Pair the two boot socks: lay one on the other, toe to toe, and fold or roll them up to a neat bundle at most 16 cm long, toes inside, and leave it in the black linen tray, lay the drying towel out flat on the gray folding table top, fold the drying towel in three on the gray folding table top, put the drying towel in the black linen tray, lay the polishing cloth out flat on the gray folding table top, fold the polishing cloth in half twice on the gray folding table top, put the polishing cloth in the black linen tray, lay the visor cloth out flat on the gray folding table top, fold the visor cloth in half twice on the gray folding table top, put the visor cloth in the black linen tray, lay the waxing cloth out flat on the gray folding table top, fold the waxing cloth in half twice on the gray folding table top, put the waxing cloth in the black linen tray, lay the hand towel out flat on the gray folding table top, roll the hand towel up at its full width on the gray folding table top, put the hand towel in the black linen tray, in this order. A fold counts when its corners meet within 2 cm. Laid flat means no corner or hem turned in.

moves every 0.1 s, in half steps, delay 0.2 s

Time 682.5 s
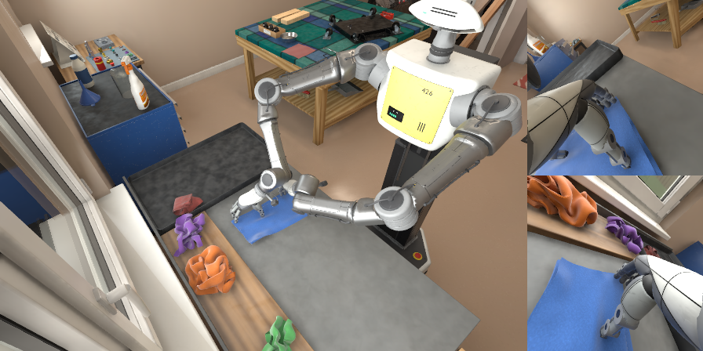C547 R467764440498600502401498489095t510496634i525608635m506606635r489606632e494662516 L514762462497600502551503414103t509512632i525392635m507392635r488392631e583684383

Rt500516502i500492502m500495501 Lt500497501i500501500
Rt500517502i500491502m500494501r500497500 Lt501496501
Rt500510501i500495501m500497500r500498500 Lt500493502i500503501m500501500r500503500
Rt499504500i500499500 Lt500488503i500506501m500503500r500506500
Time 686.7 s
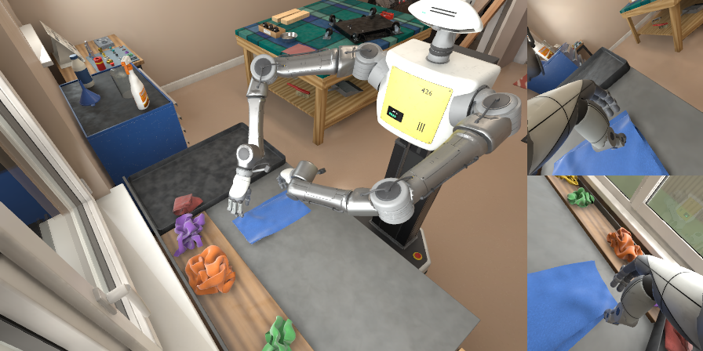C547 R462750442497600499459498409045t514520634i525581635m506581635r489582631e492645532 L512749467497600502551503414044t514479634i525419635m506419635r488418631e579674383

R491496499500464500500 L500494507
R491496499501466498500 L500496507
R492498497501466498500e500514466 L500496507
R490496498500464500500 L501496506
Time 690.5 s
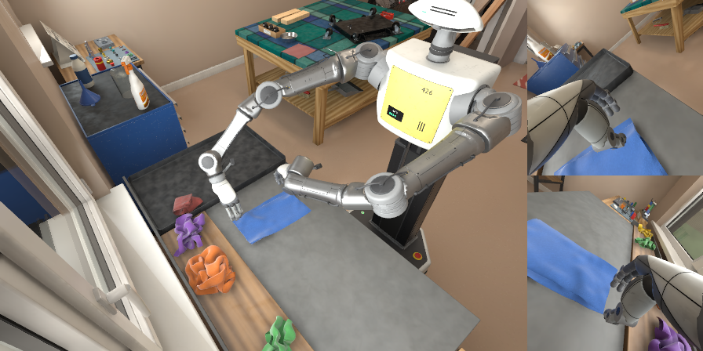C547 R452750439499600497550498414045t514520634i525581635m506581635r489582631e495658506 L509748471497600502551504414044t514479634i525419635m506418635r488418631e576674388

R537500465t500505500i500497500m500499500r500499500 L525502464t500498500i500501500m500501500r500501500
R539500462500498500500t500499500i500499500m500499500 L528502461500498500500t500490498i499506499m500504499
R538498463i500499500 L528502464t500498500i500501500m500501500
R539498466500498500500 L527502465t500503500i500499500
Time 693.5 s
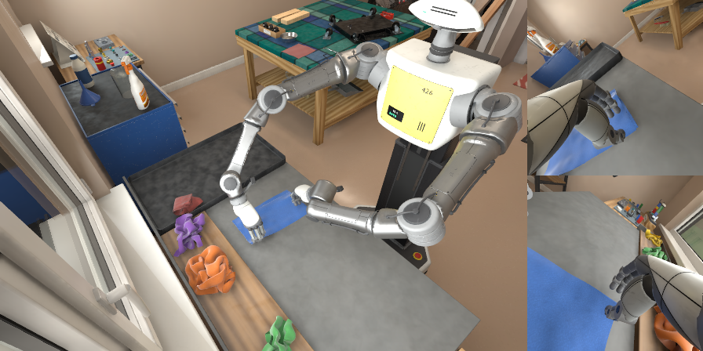C547 R474756416499600499554500416035t514525634i525575635m506577635r489576631e498657494 L525755447496600504554506416034t515473634i525423636m506423635r489424631e593677366

R504518501t499494501i501504501m500500501 L504514501m500499500
R502516501 L503512502i500499500
R503514502i500502500 L503510502
R503510502 L503506500
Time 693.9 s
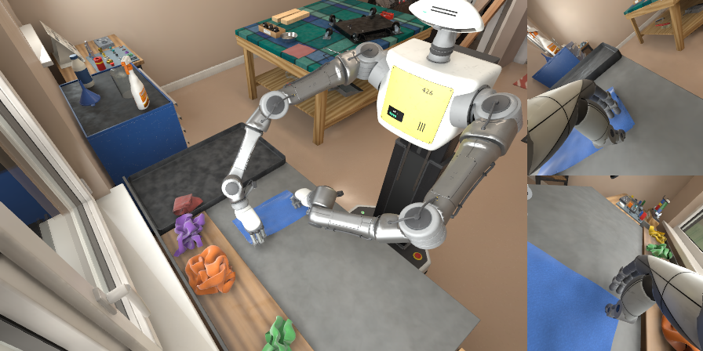C547 R474761416498600501554502416029t515529634i525573635m506576635r489576631e499661492 L525759447494600507554509416032t515473634i525425636m506425635r489424631e596682367

R504506501 L503502500
hold
hold
hold
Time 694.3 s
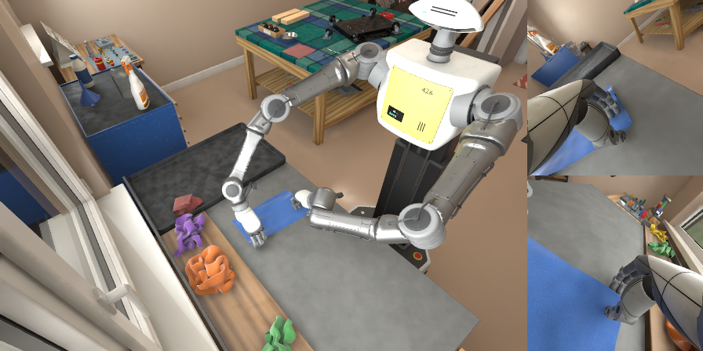C547 R474763416498600500554502416032t515526634i525575635m506575635r489576631e500664492 L525761447494600507554509416033t515474634i525425636m506425635r489425631e596683367

hold
R502498501
R502500501 L503500500
R504502501 L503504500
R504504501 L504506501
R503504502 L504506501
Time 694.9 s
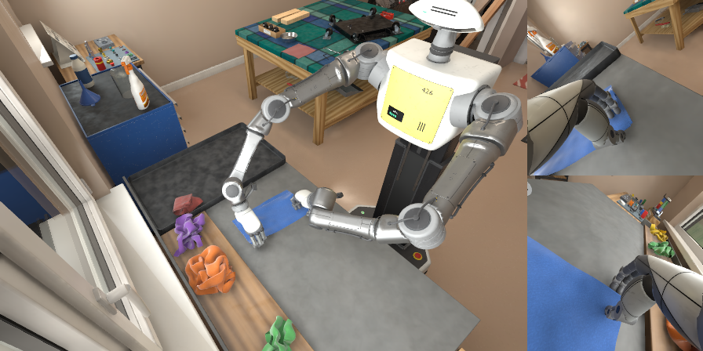C547 R474764416498600500554502416032t515526634i525575635m506575635r489576631e500664491 L525761447494600507554509416033t515474634i525425636m506425635r489425631e596683367

R503506502
hold
hold
R503504502500500500500t500501501 L503504500
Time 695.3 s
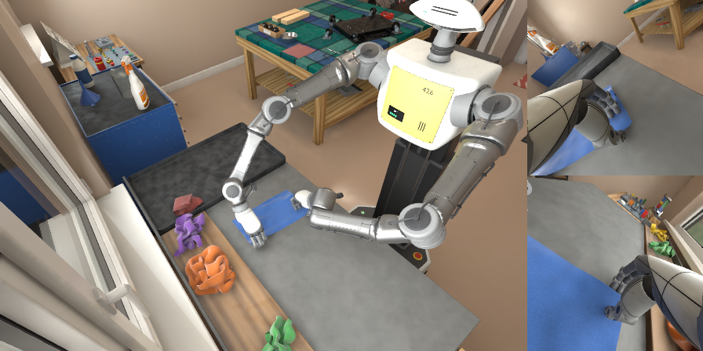C547 R474764416497600500554502416033t515526634i525575635m506575635r489576631e501665491 L525761447494600506554509416033t515474634i525425635m506425635r489425631e596683368

Lt500500501
hold
hold
hold
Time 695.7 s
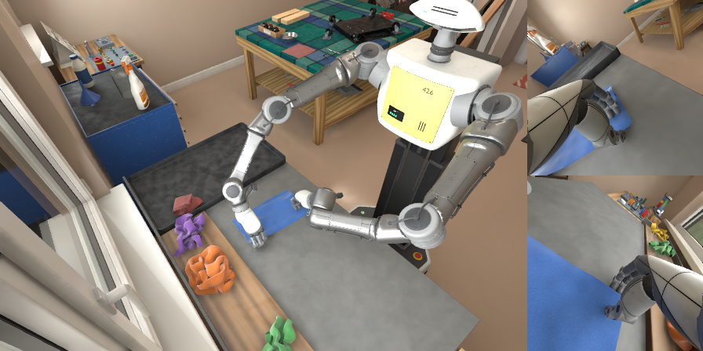C547 R474764416497600501554503416032t515527635i525575635m506575635r489576631e501665491 L525761447494600506554509416032t515474634i525425635m506425635r489425631e596683368

R504506501500500500500
R504504501502500501500 L503504502498500499500
R504504501502500501500 L503504502497500498500t500501500
R504504501502500501500t500499499
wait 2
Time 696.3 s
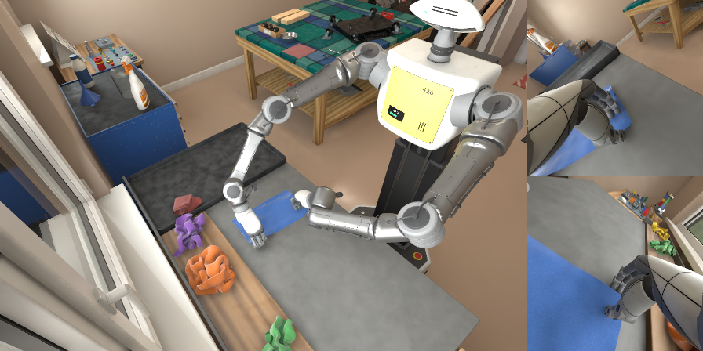C547 R474764416496600502554504416032t515527635i525575635m506575635r489576631e501664490 L525761447495600505554507416032t515473635i525425635m506425635r489425631e595682368

Li501500500
hold
Rm500501500
hold
Rt500500501i500501501 Lt500501499
Ri500500501m500499501r500498500 Lt500498499i500501500m500501500r500502500
R502502504t501504500i500496500m500496500r500495500 L502504501t501495500i500505500m500504500r500505500
Rt501505500i500495500m500495500r500495500 Lt501497500r500505500
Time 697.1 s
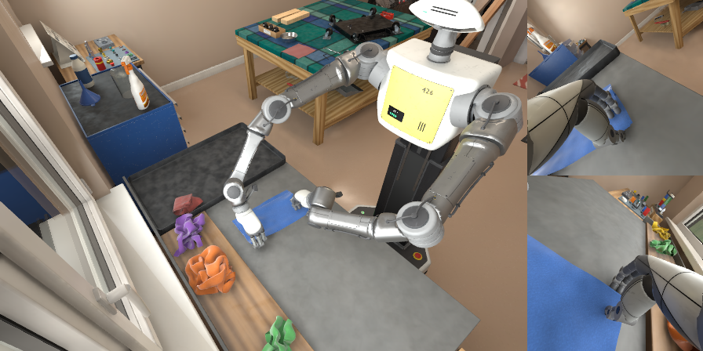C547 R474764416496600503554504416032t515526634i525574635m506575635r489576631e501664490 L525761447495600505554507416032t515474634i525425635m506425635r489425631e595682368

R503502507t501505500i500494500m500494500r500495500 L502502501t500497500m500504500r500505500
Rt501505500i500495500m500495500r500495500 L503504502t501497500i499505500m500504500r500505500
R502502504t501505500i500494500m500495500r500495500 L503504502i499505500m500504500r500505500
R502504504t501505500i500494500m500494500r500495500 L502504501t500497500i500505500m500504500r500505500
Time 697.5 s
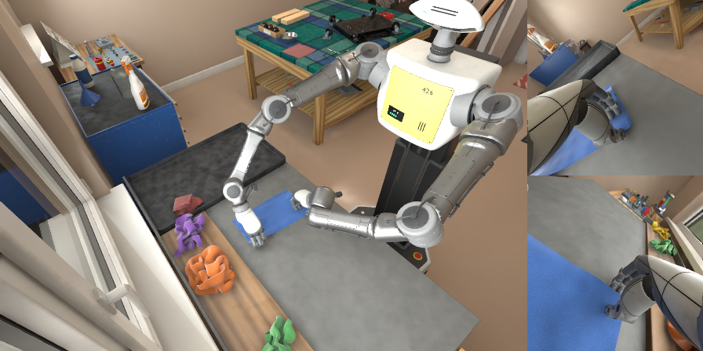C547 R473764416495600503554505416025t515529634i525570636m506570635r489571631e500664491 L525761448495600505554507416025t515470634i525428635m506429635r489430631e595683368

Rt501505500i500494500m500495500r500495500 L502504501t500497500i500506499m500504500r500505500
R502504504t501506500i500493500m500494500r500495500 L502506501t501497500i500506499m500504500r500505500
Rt501507499i500493499m500494499r500494500 L502504501t501497500i500506500m500504500r500505500
R504504505t500502499i500492499m500493499r500494500 L502504501t501496500i500502500m500504500r500505500
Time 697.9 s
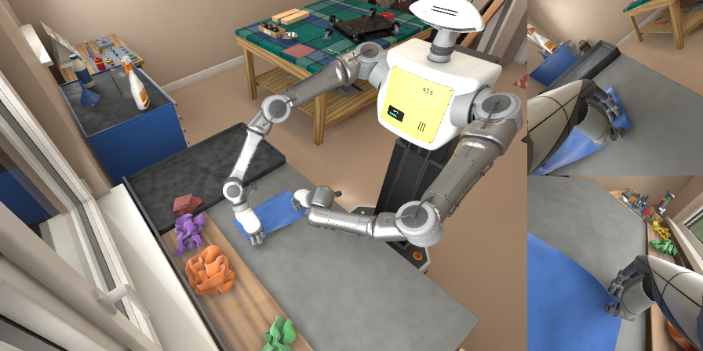C547 R473764417495600503554505416016t515532635i525564636m506564636r489564632e500664491 L524761448495600505554507416018t516467634i525433636m506434635r489436631e594683369

R503504507i500491499m500493499r500494500 Li500499500m500505500r500505500
Rm500493499r500494500 L502506501t501495500m500505500r500506500
R501504506i499492498m500493499r500494499 L500504503t501494500m500505500r500506500
R499504504m500493499 L499504504t500498500m500505500
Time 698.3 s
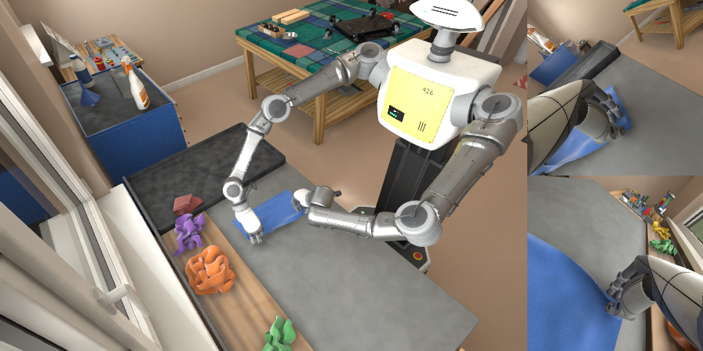C547 R473764417495600503554505416011t515532635i526558637m506559636r489557632e500664491 L524761449495600505554507416012t516465634i525435636m506439635r489442632e594683369

R498504506t501508499m500498499 Lm500505500
Rt502513498i498493498m500497498 L501504506m500506499
R500504507t502516496i497492497m499496497 Lt501495499m500501499r500498500
Rt502515497 L500506503t501490498i499502500m500501499r500496500
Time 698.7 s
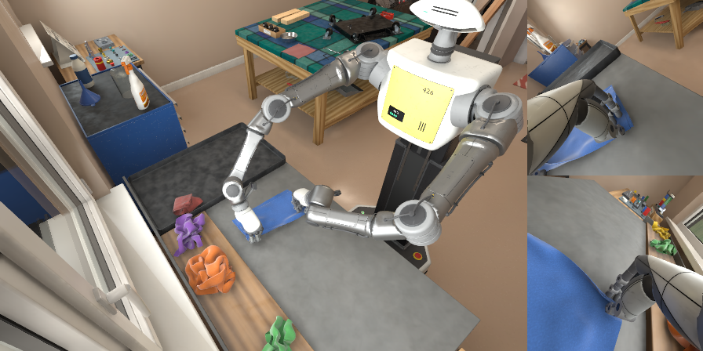C547 R473764418496600503554505416007t515531635i526554636m507554636r489552631e500664492 L524761449495600505554507416011t516466635i525435635m506443636r489448632e593682370

Rt501513497 Lt502485496i499505498m500502498r500497500
Rt501512497 Lt502484495i499506498m500504498
Rt501512497i498492497 Lt502486496
Rt501512497 Lt501488497
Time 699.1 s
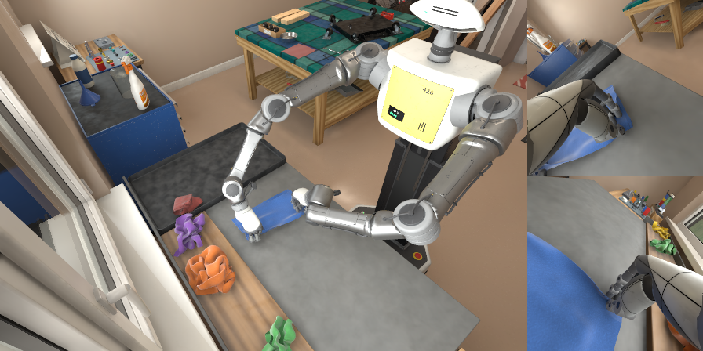C547 R473764418496600503554505416002t516535635i525553636m506555636r489552631e500664492 L523761450495600505554506416008t516464635i524436635m507443636r489445632e593682370

Rt501512497m500495498 L503504502t501489497
Rt502517494i497489495m500493497 Lt502483494i500503499m499507497
Rt502523492i496486494m500492496 Lt502478492i499505498m499509496
Rt502523492 Lt502478492i499505498
R500504503t502522492m499492496 Lt502482493
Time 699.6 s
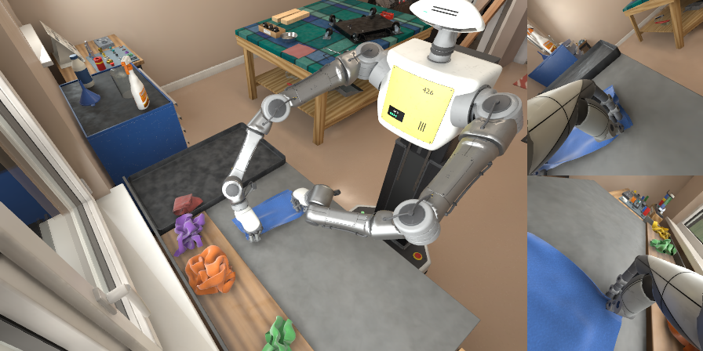C547 R473764418496600503554505416002t516536635i525554636m506554636r489552631e500664492 L523761450495600505554507416003t517461634i524441633m507442636r489445632e593682370

Rt502522492 Lt501483493
Rt502522492 Lt501483493
Rt502522492 Lt501483493
Rt502522492 Lt501483493
Rt502522492 L503500500t501483493
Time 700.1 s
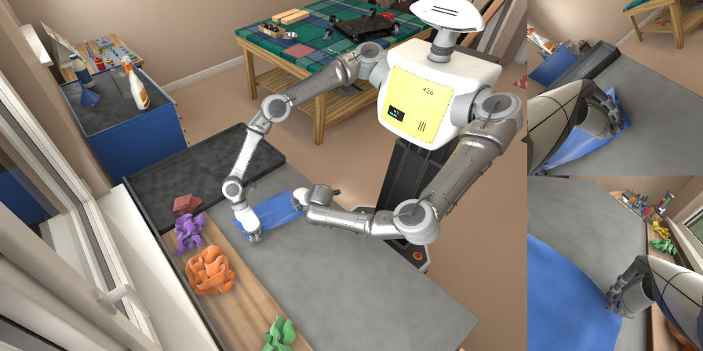C547 R473764418496600503554504416001t516537634i524554636m506554636r489552631e500664492 L523761450495600505554507416000t517457633i524442633m506441636r489445632e593682370

Rt502522492 L503494500t501483493
Rt502522492 L503488500t501483493
Rt502522492 L503486500t501485494
Rt502522492 L500488500t500490496
Rt502522492 Lt500491496i500506498
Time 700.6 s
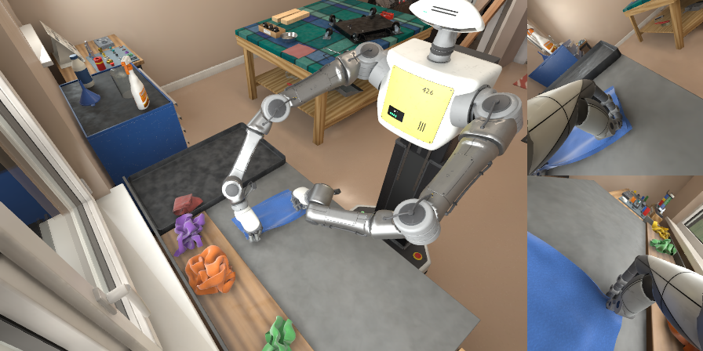C547 R472764418496600503554504416001t516537634i524553635m506554636r489552631e500664492 L524760450495600505554507416000t519449631i524442633m506445635r489445632e592681370

Rt502522492 L502498501t500491496
Rt502522492 Lt500492496r500501500
Rt502522492 Lt500492496
Rt502522492 Lt500492496
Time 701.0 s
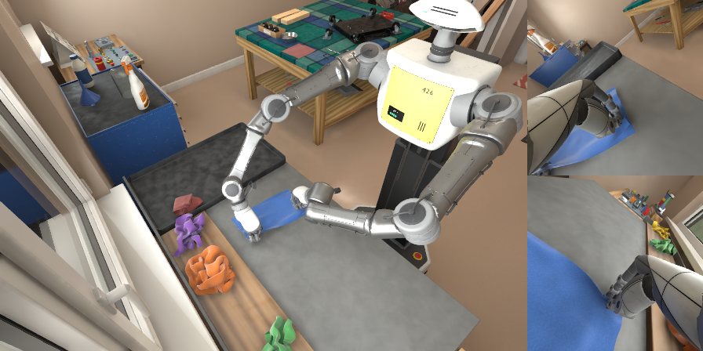C547 R472764418496600503554505416001t516537634i524553635m506554636r489552631e500664492 L523758450495600505554507416000t519448630i525441633m506450633r489445632e592680369

Rt502522492 Lt500492497
Rt502522492 Lt500492497
Rt502522492 L499500502t500492497
Rt502522492 Lt500491496m500502500
Rt502522492 L502498501t500491496i498507498
Rt502522492 Lt500491496
Rt502522492 L500494503t499494497i499505498m500499500r500498500
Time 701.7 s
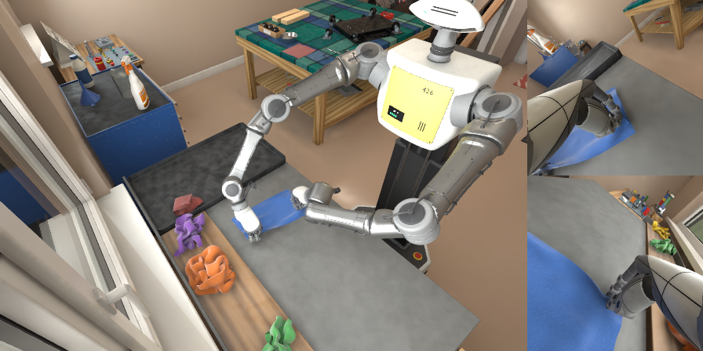C547 R472764418496600503554505416001t516537634i524553635m506554636r489552631e500664492 L523759450495600505554507416000t519447631i525441634m506450633r489446632e592680370

Rt502522492 L496490509498500499500t497508501i500496500m501488502r500491500
Rt502522492 L491484516t496523503i501486501m501473504r500480500
Rt502522492 L490482515498500499500t495528504i501483502m500479503
Rt502522492 L493484510i501486501m500486500r500490500
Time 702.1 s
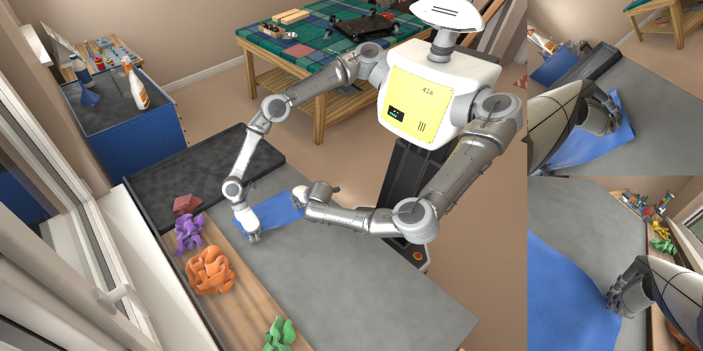C547 R472764418496600503554505416001t516537634i524553635m506554636r489552631e500664492 L523758451496600505554506416000t519448631i524440634m506448633r489443631e591679370

Rt502522492 L498492506m500493499r500493500
Rt502522492 Lm500495499r500495500
Rt502522492 Lm500497500
Rt502522492
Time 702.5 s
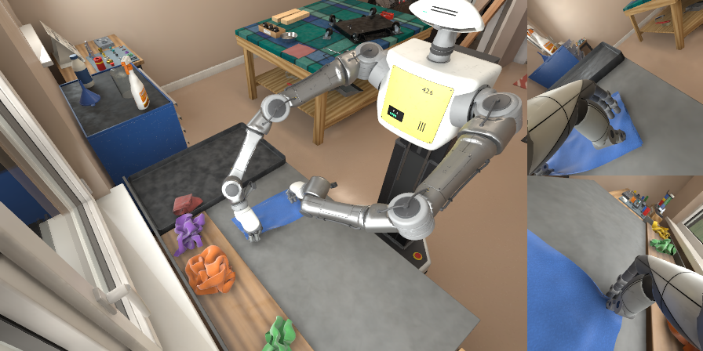C547 R472764418496600503554505416001t516537634i524553635m506554636r489552631e500664492 L521755453496600504554505416035t514475635i525423635m507425635r489426632e588677372

Rt502522492
Rt502522492
Rt502522492
Rt502522492
Rt502522492 L504500498
Rt502522492 L505502496
Rt502522492 L507504493
Rt502522492 L509508494
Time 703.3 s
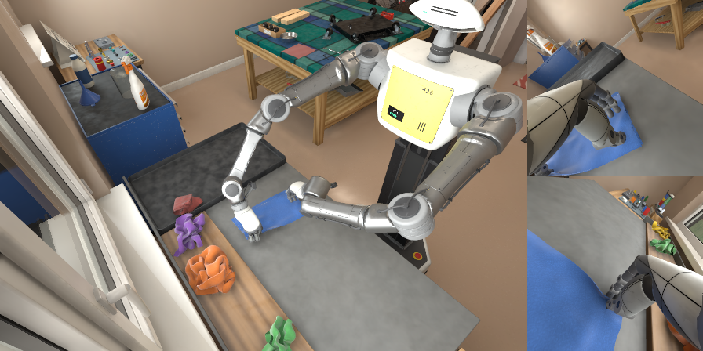C547 R472764418496600503554505416001t516537634i524553635m506554636r489552631e500664492 L521755453496600504554505416038t514477635i525422635m507422635r489422632e588677372

Rt502522492 L509510494
Rt502522492 L508512496
Rt502522492 L504512498
Rt502522492 L501514498
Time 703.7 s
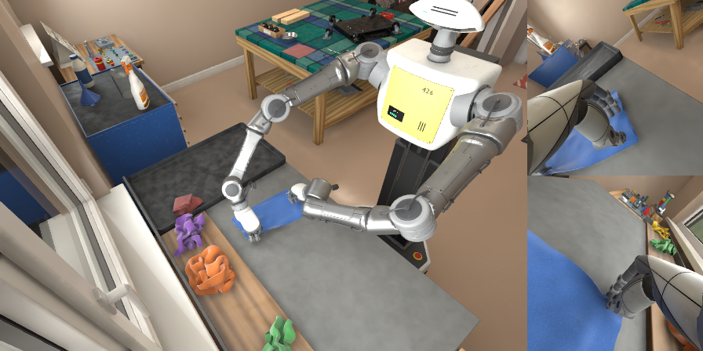C547 R472764418496600503554505416001t516537634i524553635m506554636r489552631e500664492 L522757452496600504554505416038t514477635i525422635m507422635r489422632e590678371

Rt502522492 L501512498
Rt502522492 L503510500
Rt502522492
Rt502522492 L502502501
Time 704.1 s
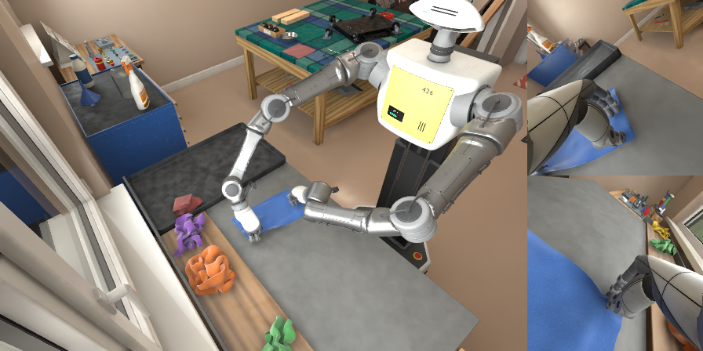C547 R472764418496600503554505416001t516537634i524553635m506554636r489552631e500664492 L522760451496600504554505416038t514477635i525422635m507422635r489422632e591681371

Rt502522492
Rt502522492
Rt502522492
Rt502522492 Lt500499499
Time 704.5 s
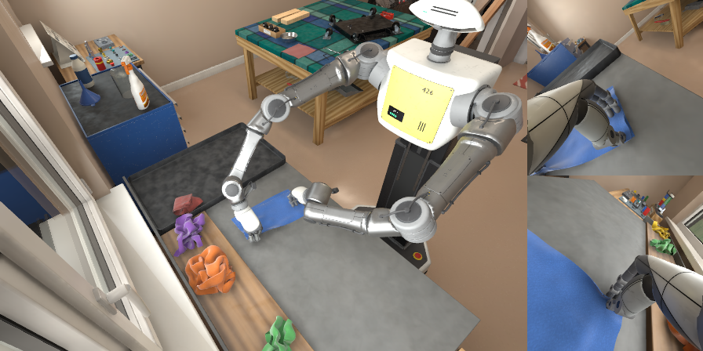C547 R472764418496600503554505416001t516537634i524553635m506554636r489552631e500664492 L522761451496600504554505416038t514477635i525422635m507422635r489422632e591681372

Rt502522492 L502502501
Rt502522492
Rt502522492 L503504500
Rt502522492
Rt502522492 L503504500
Rt502522492 Li499500500
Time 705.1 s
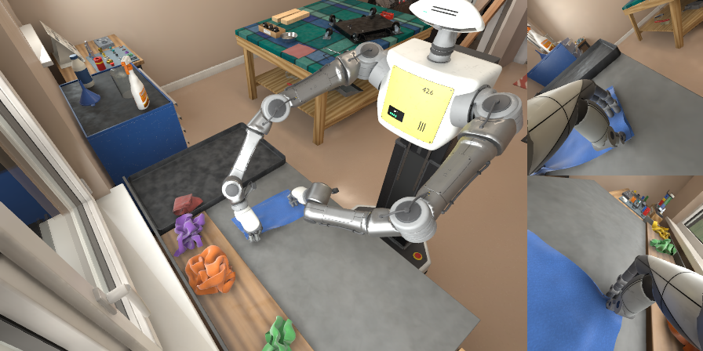C547 R472764418496600503554505416001t516537634i524553635m506554636r489552631e500664492 L522761451496600504554505416038t514476634i525422635m507422635r489422632e591682372

Rt502522492
Rt502522492 Lt500498500i499501500m500501500r500503500
Rt502522492 Lt500493500i500503500m500502500r500505500
Rt502522492 Lt501490498i500505499m500503499
Rt502522492 Lt500491498i500505499m500503499r500503500
Rt502522492 Lt500495500m500503500r500503500
Rt502522492 Lt499502501i500500501m500501501
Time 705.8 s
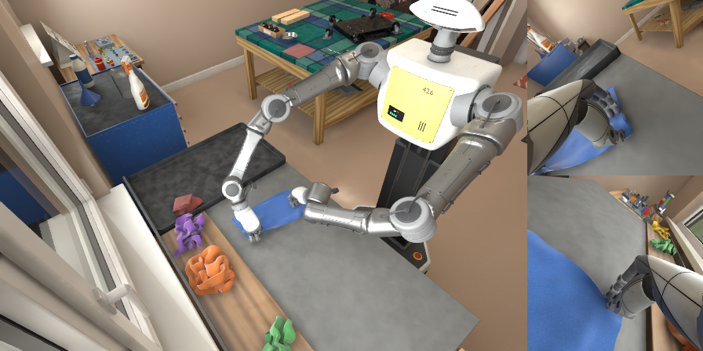C547 R472764418496600503554505416001t516537634i524553635m506554636r489552631e500664492 L522761451496600504554505416029t515470633i525426635m507424635r489426632e591682372

Rt502522492 L503504500498500499500t499503501r500502500
Rt502522492 Lm500501500r500502500
Rt502522492 Lr500502500
Rt502522492 L503504500498500499500t499502501
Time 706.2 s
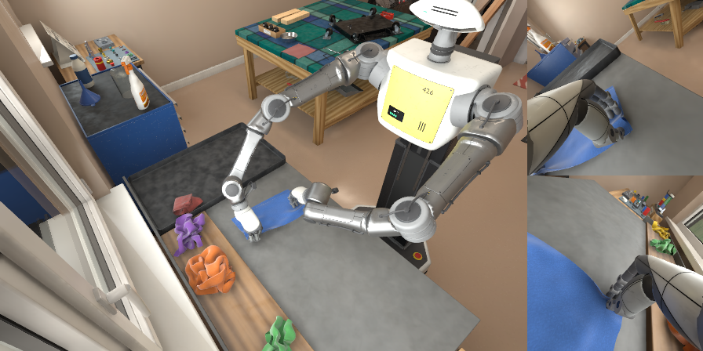C547 R472764418496600503554505416001t516537634i524553635m506554636r489552631e500664492 L522761452496600504554505416026t515469633i524427635m507426635r489429632e591682372

Rt502522492
Rt502522492 L504506498r500501500
Rt502522492 Li500499500
Rt502522492 Lm500501500r500501500
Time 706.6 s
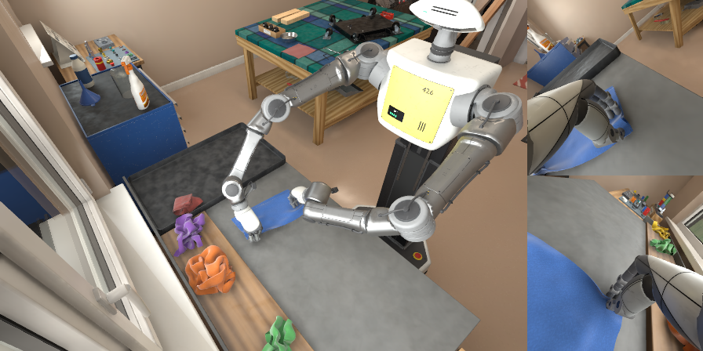C547 R472764418496600503554505416001t516537634i524553635m506554636r489552631e500664492 L522761452497600503554504416026t515469634i524427635m506426635r489431632e590681373

Rt502522492
Rt502522492
Rt502522492 Lt500501500i500501500
Rt502522492 Lt500497499i500503500m500503500
Rt502522492 L503504500t500493498i500505499
Rt502522492 Lt500493499m500503500
Rt502522492 L500506500t500494499m500503500r500501500
Rt502522492 Lt500496500i500502500
Rt502522492 Lt499497499i500502500m500502500r500502500
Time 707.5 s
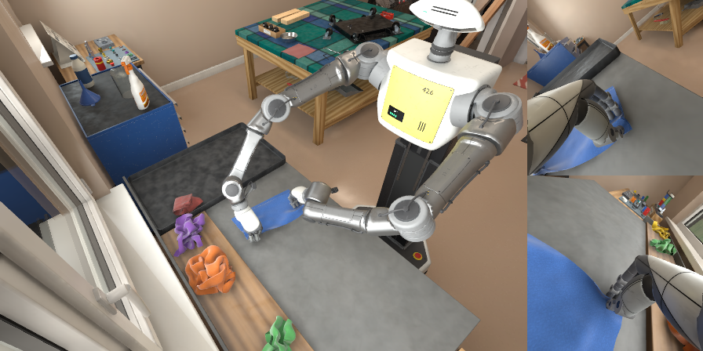C547 R472764418496600503554505416001t516537634i524553635m506554636r489552631e500664492 L522761452497600503554504416018t516465632i524431634m506429634r489432631e590681373

Rt502522492 L503504500t499497499i500502500m500502500r500502500
Rt502522492 Lt500497499i500503500r500502500
Rt502522492 Lt499497500m500502500
Rt502522492 L501506498t499497500r500501500
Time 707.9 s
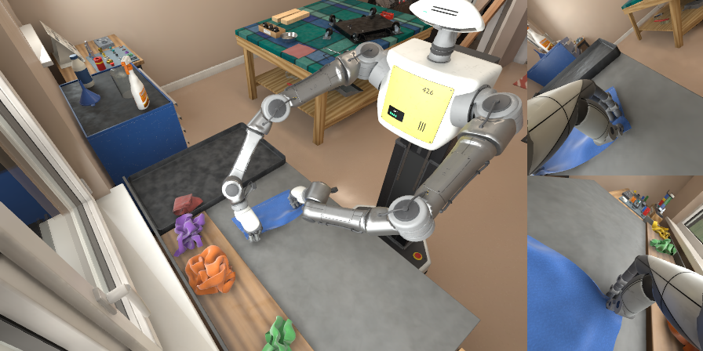C547 R472764418496600503554505416001t516537634i524553635m506554636r489552631e500664492 L522761452497600503554504416013t517462632i524433634m506432634r489434631e590682373

Rt502522492 L501506498t499497500i500502500m500502500r500501500
Rt502522492 L503504500t500496499i500502500m500503500r500502500
Rt502522492 L502506501t500496499i500503500
Rt502522492 Lt500496499r500502500
Rt502522492 Lt500495499m500503500
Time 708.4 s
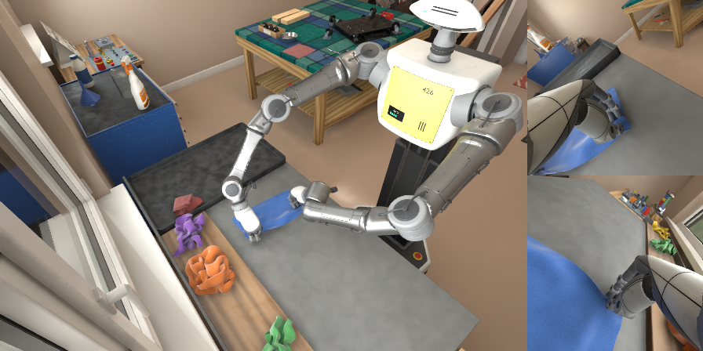C547 R472764418496600503554505416001t516537634i524553635m506554636r489552631e500664492 L522761452497600503554504416011t517461633i525435634m507433635r489436631e590682373

Rt502522492 L501504498t500495499r500502500
Rt502522492 Lt500495498i499503499
Rt502522492 Lt500495498m500503499
Rt502522492 L503506500t500495498r500501500
Rt502522492 Lt500495499
Rt502522492 Lt500493498i500504499m500503499
Rt502522492 Lt501486496i499507498m500505499
Rt502522492 Lt501483494i499509497m499506498
Rt502522492 Lt501484494
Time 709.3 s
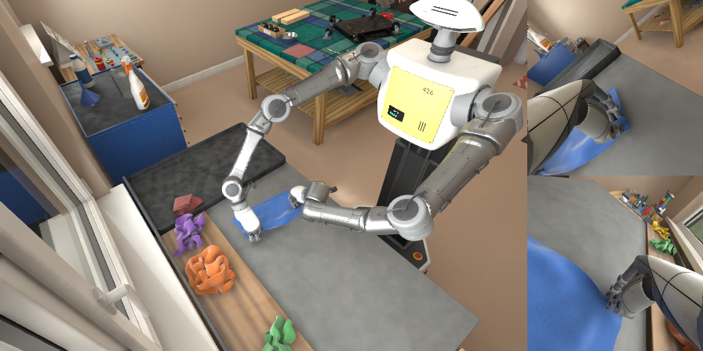C547 R472764418496600503554505416001t516537634i524553635m506554636r489552631e500664492 L521761453497600503554504416008t517461633i524437634m507435634r489439631e589682374

Rt502522492 Lt501485494
Rt502522492 Lt501485494
Rt502522492 Lt501485495i499509497
Rt502522492 Lt501485495
Rt502522492 Lt501485495r500501500
R503502502t503524491i497485493m500491496 L503504500t501483493i499511496m500506498
R503498502t503525491i497484493 L503500500t501482493
R500494503t503525490 L503494500t501482493m500506498r500501500
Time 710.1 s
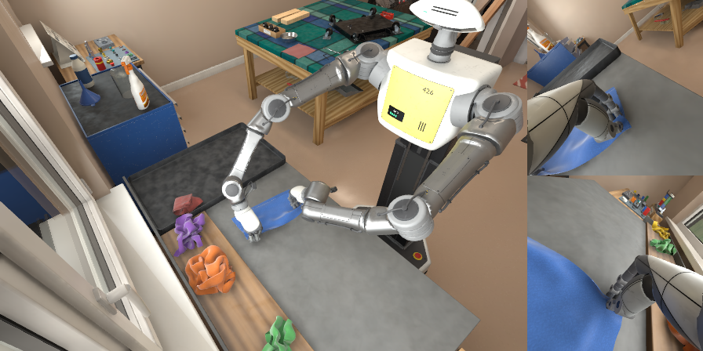C547 R472764418496600503554505416001t516537634i524553635m506554636r489552631e500664492 L521761453497600503554504416005t517458633i524437635m506437634r489440631e590682374

R500486503t503525490 L503486500t501482493i498511496
R503480502t503525490m498491495 L504482501t501482493i498512496m500506498r500501500
R506476502498500499500t503526490 L504478501t501482493
R503478502497500498500t503525490 L504478501t501482493m500506498r500501500
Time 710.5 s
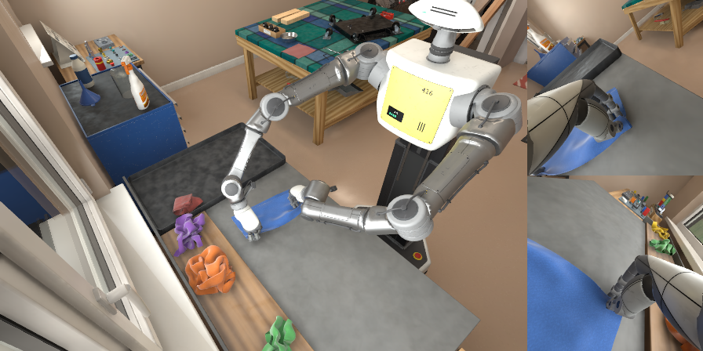C547 R472763419496600503554505416000t516537634i521553635m508553636r489552631e499662493 L521760452497600503554504416003t517457632i525437635m506438634r489441631e589680373

R502480504497500498500t503525490 L502480501t502481493m500507498r500501500
R499480504497500498500t503525490 L501480506t502481492i498513495
R498480506497500498500t503525490 L501480506t502481492r500501500
R498480506497500498500t503525490 L501480506t502480492m500507497r500501500
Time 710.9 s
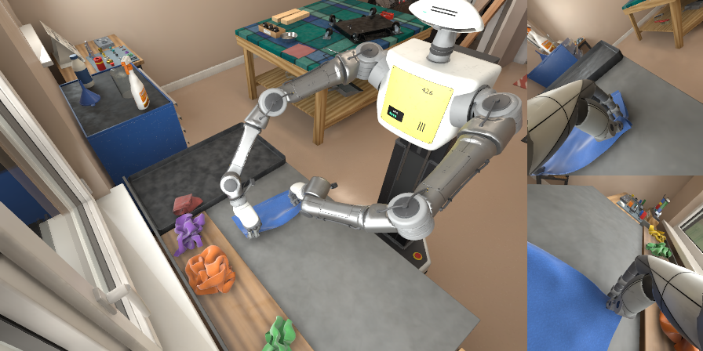C547 R472759419497600501554502416000t516537634i521553635m506553636r489552631e498659495 L521756453497600503554504416003t517457633i525437635m506438635r489442632e588677372

R498480506497500498500t503525490 L499480504t502480492
R498480506497500498500t503525490 L499480504t502480492i497514495r500501500
R500486507t503525490 L501486506t502480492m499508497
R501490506498500499500t503525490 L502490504t502480492
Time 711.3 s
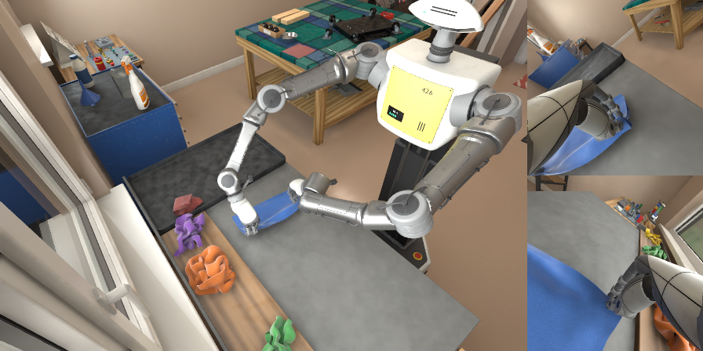C547 R471755420499600498554499416000t516537634i521553635m506553636r489552631e497657497 L521752454497600503554504416003t517457633i525438635m507438635r489443632e587674372

Rt503525490 Lt502480492r500501500
Rt503525490 Lt502479491i498514495
Rt503525490 Lt502479491
Rt503525490 Lt502479491
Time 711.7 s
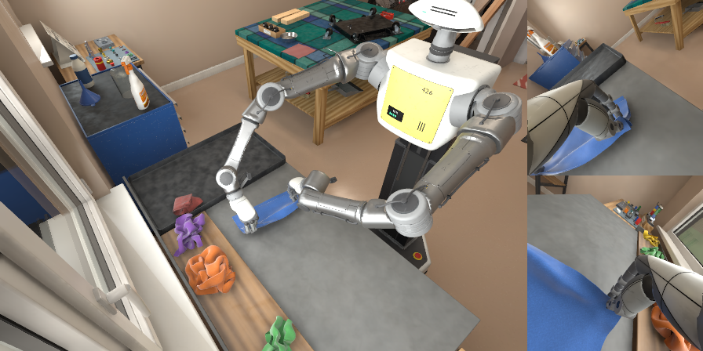C547 R470753421500600497554498416000t516537634i521553635m506553636r489552631e496656499 L520750454497600503554504416002t517457633i524438635m506439635r489444632e586673372

R504498501t503525490 Lt502479491r500501500
Rt503525490 Lt502479491i498514494
Rt503525490 Lt502479491
Rt503525490 Lt502479491
Rt503525490 Lt502478491m500508497
Rt503525490 Lt502478491
Rt503525490 Lt502478491
Rt503525490 Lt502478491i498514495
Rt503525490 Lt502478491m500508496
Rt503525490 Lt502478491
Rt503525490 Lt502478491i498515494
Rt503525490 Lt502478490r500501500
Rt503525490 Lt502478490
Rt503525490 Lt502478490
Rt503525490 Lt502478491
R503494502t503525490 L502494501t502478491
R501488506t503525490 L499488504t502478491
R499480509t503525490 L498482510t502478491
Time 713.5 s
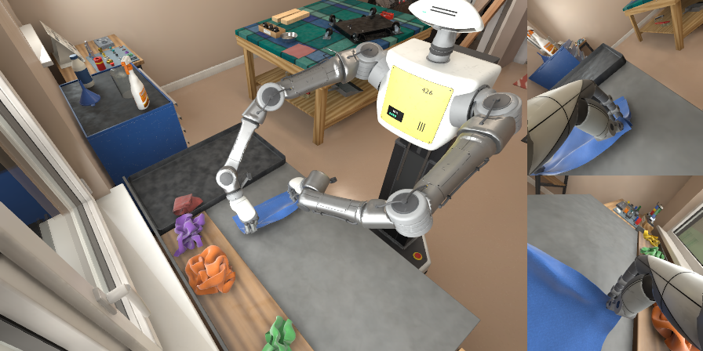C547 R470754421500600497554498416000t516537634i521553635m506553636r489552631e496656499 L520750454497600503554504416002t517458634i525439636m507440636r489445632e586673372

R495470514t503525490 L496474517497498500500t502478491
R495462518500498500500t503525490 L495468518t502478490
R493460520t503525490 L493464520t502478490
R493462520t503525490 L495464521t502478490
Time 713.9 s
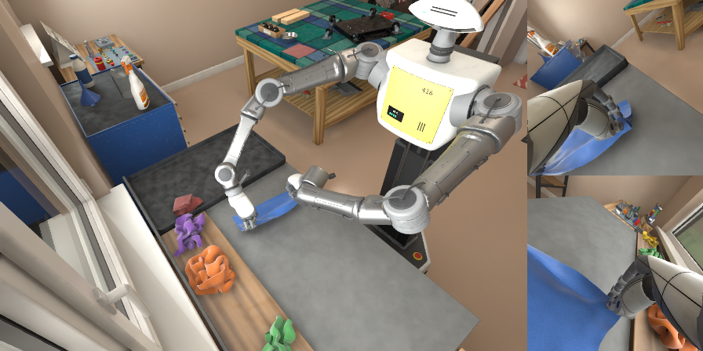C547 R469749423500600497554498416000t516537634i521553635m506553636r489552631e495653501 L519746457497600502555503416002t517458634i525439636m507440636r489445632e584670373

R492460521t503525490 L495462521502498501500t502478491
R494460523500498500500t503525490 L495464521t502478491
R496462524t503525490 L497464522t502478491
R497462525t503525490 L497466525t502478491
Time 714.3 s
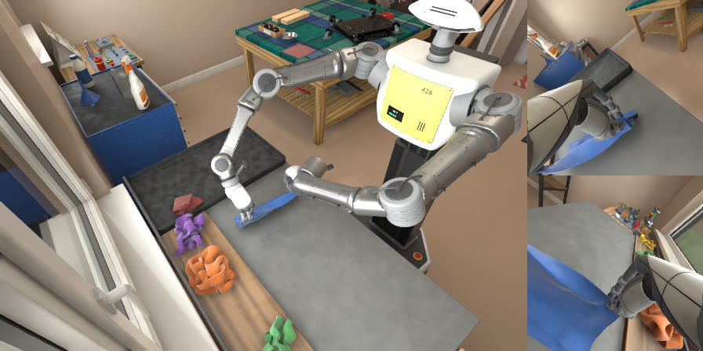C547 R467741427499600497554498416000t516537634i521553635m506553636r489552631e493646506 L517739461497600502555504417002t517458633i525439636m507440636r489445632e581665375

R496462527500498500500t503525490 L496464524500498500500t502478491
R498464528t503525490 L497464525t502478491
R498462528t503525490 L498466528500498500500t502478490
R498460528503498500500t503525490 L499466529t502477490
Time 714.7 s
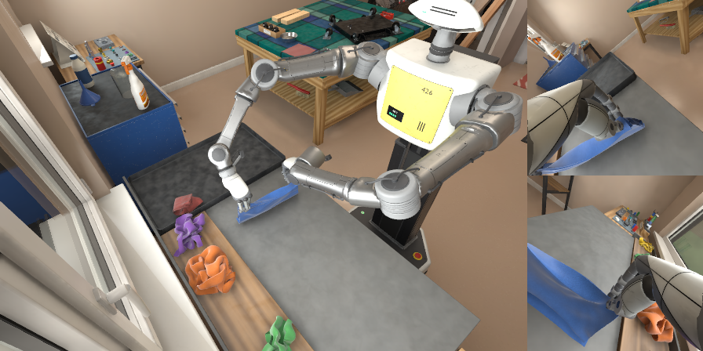C547 R465734433499600496556497417000t516537634i521553635m506553636r489552631e492640511 L515732466497600502556504417002t517458634i525439636m507440636r489445632e577660377

R503462524t503525490 L502466526500498500500t502478490
R508464520500498500500t503525490 L507466522t502478491
R512466518500498500500t503525490 L513468524t502478491e483446517
R516466516t503525490 L517470522t502478491e469376537
